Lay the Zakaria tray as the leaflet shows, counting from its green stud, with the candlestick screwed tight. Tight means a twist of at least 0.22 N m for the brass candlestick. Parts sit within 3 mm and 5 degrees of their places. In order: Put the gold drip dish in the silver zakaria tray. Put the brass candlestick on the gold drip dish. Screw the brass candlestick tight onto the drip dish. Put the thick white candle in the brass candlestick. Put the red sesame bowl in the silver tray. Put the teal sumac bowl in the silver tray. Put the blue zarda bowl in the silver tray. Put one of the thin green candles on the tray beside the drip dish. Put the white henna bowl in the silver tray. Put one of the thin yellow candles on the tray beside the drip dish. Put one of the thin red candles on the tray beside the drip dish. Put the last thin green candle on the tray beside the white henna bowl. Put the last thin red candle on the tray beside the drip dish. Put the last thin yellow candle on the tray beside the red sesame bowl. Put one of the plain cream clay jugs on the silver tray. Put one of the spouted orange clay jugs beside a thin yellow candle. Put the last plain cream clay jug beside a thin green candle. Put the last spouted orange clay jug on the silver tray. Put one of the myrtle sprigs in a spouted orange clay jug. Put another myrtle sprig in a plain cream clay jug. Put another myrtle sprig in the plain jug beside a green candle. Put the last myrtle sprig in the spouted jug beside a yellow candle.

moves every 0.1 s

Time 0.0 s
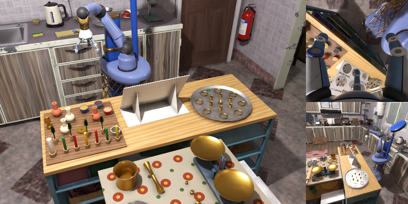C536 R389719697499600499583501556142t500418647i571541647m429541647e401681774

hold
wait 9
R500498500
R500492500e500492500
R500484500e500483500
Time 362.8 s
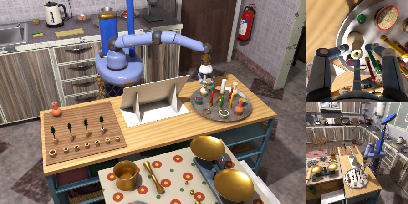C536 R589773675507599491569489428046t500469646i527516647m473516647e507699700

R492468498
R479465495
R465468492501499501500
R455474488501498502500
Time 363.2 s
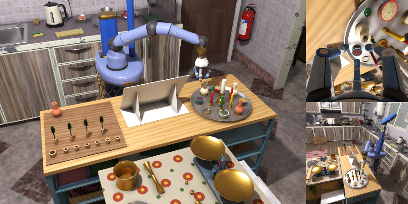C536 R579759672507599492570489429046t500469646i527516647m473516647e499683698

R451481487501498502500
R449486487501498502500
R447489487501498502500
R447491486501498502500
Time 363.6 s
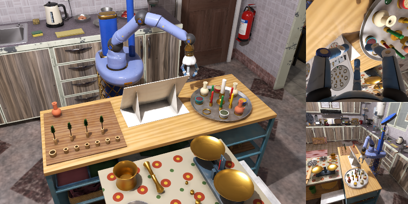C536 R556753667506600493572491431046t500469646i527516647m473516647e482665696

R448493486501497502500
R448495487501497503500
R447496487
R447496486501498502500
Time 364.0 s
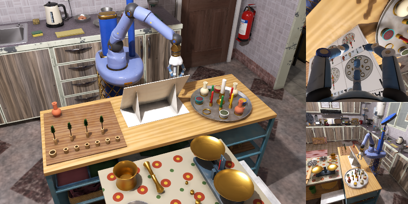C536 R534751661504600493575492434046t500469646i527516647m473516647e466654698

R447497486501498502500
R448498486501498502500
R448498486501498502500
R447498486501498503500
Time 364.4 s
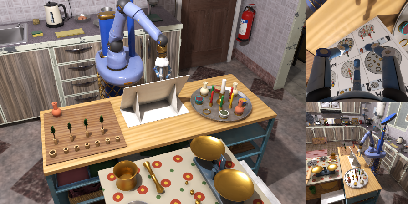C536 R511750655503600494577494436046t500469646i527516647m473516647e453648702

R447499486501498503500
R448500487501498502500
R448500487501498502500
R448500486501498502500
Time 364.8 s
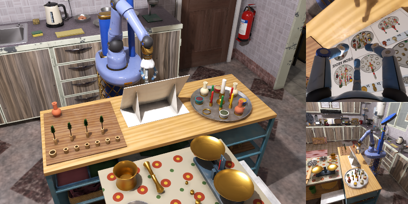C536 R488750650501600496579496439046t500469646i527516647m473516647e444644706

R449500486501498502500
R449500486500498502500
R448501487500498502500
R448502487501498502500
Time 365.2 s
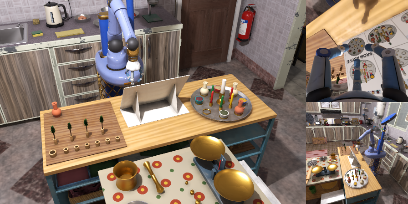C536 R465750644500600496581498441046t500469646i527516647m473516647e438643709

R448503486501498502500
R448503486500498502500
R449503487500498502500
R448504487501498502500
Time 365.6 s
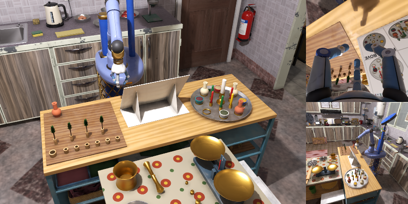C536 R443751638498600497583500444046t500469646i527516647m473516647e434643708

R448504486501498502500
R448504486500498502500
R448503487500498502500
R449504487501498501500
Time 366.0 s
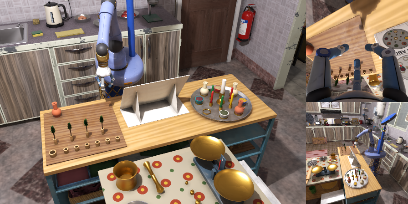C536 R420753633497600498585502447046t500469646i527516647m473516647e430645702

R449504486500498501500
R449504486500498502500
R449504487500498502500
R447505486500498502500
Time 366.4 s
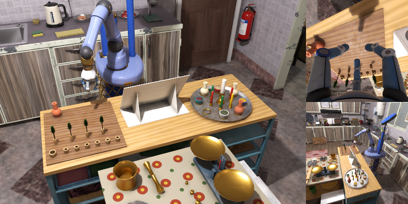C536 R397755627495600499586504450046t500469646i527516647m473516647e424648694

R448505486500498502500
R449504486500498502500
R448505486500498502500
R448506486500497502500
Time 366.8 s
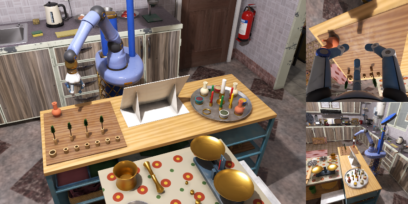C536 R374758621494600500588506453046t500469646i527516647m473516647e414654685

R449506486500498502500
R450506486500498502500
R450508486500498502500
R459510488500498501500
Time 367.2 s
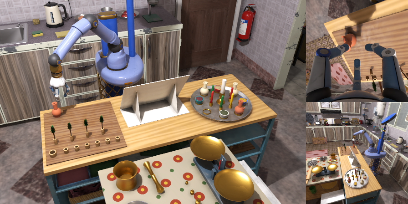C536 R352761616492600501589508456046t500469646i527516647m473516647e403664677

R469511491
R482510494
R491508497
R497505499
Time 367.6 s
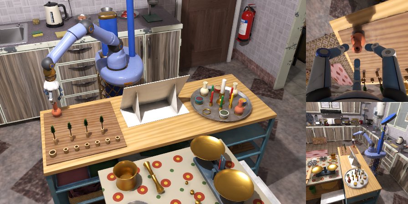C536 R345765614492600501590508456046t500469646i527516647m473516647e397671673

R500502500500500501500
R500500500
hold
hold
hold
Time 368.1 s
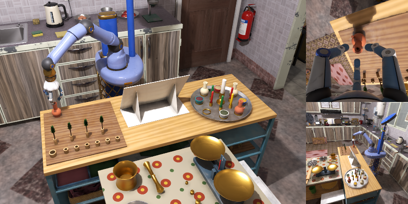C536 R345765614491600501590508456046t500469646i527516647m473516647e397671673

R500507499
R500516498
R499521498
R500521499
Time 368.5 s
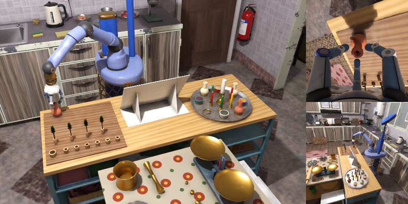C536 R345772613491600501590508456046t500469646i527516647m473516647e396674671

R500515500
R500509500
hold
hold
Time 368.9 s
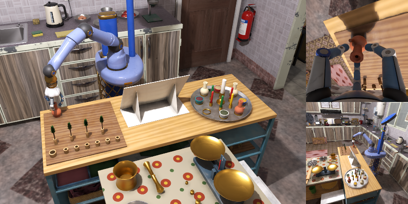C536 R345776613491600501590508456046t500469646i527516647m473516647e395675670

hold
Rt500504500i496497500m504497500
hold
Rt500504500i496497500m504497500
Rt500504501i495497500m505497500
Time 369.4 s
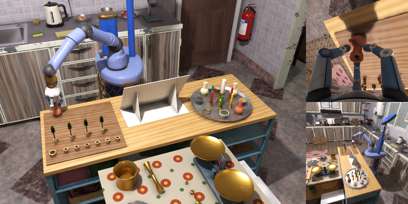C536 R345776613491600501590508456037t500473646i523513647m477513647e395675670

Rt500504501i495498500m505498500
Rt500504500i495498500m505498500
Rt500506500i495497500m505497500
Rt500506500i495497500m504497500
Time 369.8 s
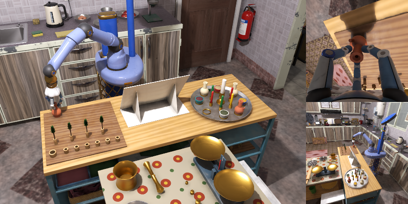C536 R345775613491600501590508456025t500479647i517510647m483510647e395675670

Rt500505500i495497500m505497500
Rt500506500i500500499m505497500
Rt500503498i496497498m503498498
Rt500508496i489493494m509494494
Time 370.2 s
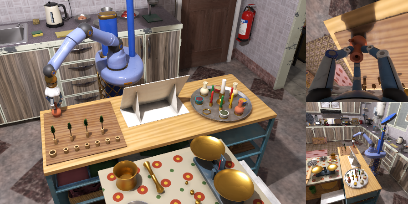C536 R345775613491600501590508456021t500482647i517510647m485509647e395675670

Rt500510495i485491493m512493493
Ri487492494m511493494
Ri488493494
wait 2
R501493500
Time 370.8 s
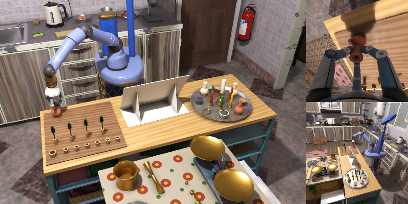C536 R345776613491600501590508456019t500482647i515509647m485509646e395675670

R504486501500499500500
R513479502500495500500
R524474503500491500500
R536472504500488499500t500511495i487491493m512492493
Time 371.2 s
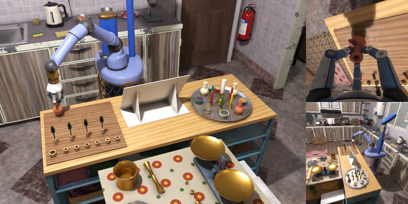C536 R350768614491600500592508463019t500482647i515509647m485509646e399669674

R546472505500486499500t500512494i485490491m514491492
R551476506501485499500t500513493i484489490m515491491
R552480506501485499500
R551486505501485499500t500513494
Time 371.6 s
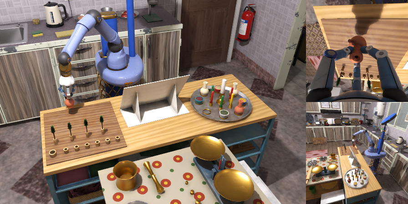C536 R371757616492600498598508483018t500483646i515509646m486509646e409658682

R550490506501486499500
R542493505501488499500
R531494503501491499500
R516497502501495499500
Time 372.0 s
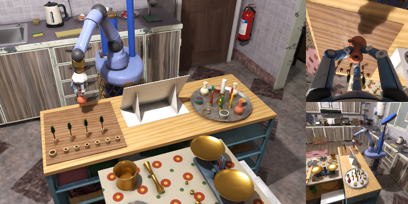C536 R389754618493600498600507501018t500482646i515509646m486509646e416652688

hold
R501499500500500499500
hold
hold
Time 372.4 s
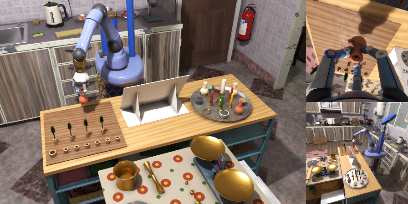C536 R390754618494600498600506503018t500482646i515509646m486509646e417652688

R500500500 B500504500
B500512500
B500520500
B500528501
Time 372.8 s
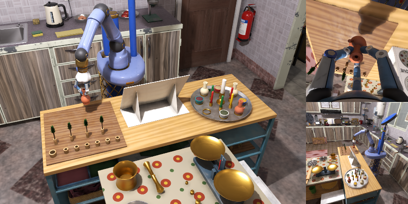C536 R395754620494600498600506503018t500482646i515509646m486509646e421652689

B500535501
B500541500
B500546500
B500551501
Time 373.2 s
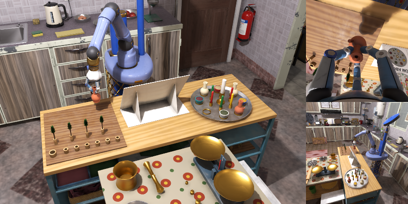C536 R411754625494600498600506503018t500482646i515509646m486509646e438652695

B500553501
Ri485489491m514490492 B500555500
B500556500
B500554501
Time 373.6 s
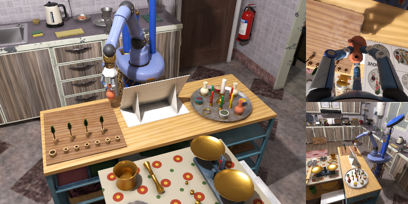C536 R434754633494600498600506503018t500482646i515509646m486508646e460652703

B500553501
B501548501
B501543501
B500537500
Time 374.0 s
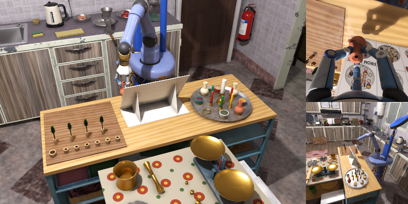C536 R454754639494600498600506503018t500482646i515509646m486508646e480652709

B500531500
B500523500
B500515500
hold
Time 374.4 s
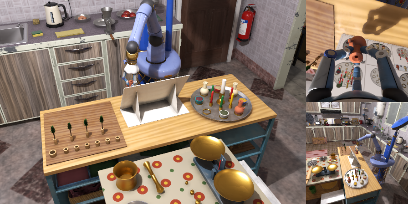C536 R464754643494600498600506503018t500482646i515509646m486508646e490652713

hold
hold
hold
hold
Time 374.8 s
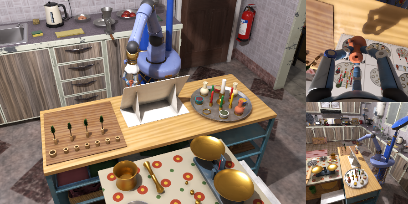C536 R464754643494600498600506503018t500482646i515509646m486508646e490652713

hold
R507498502500499500500
R516496505500497500500
R526493508500494500500
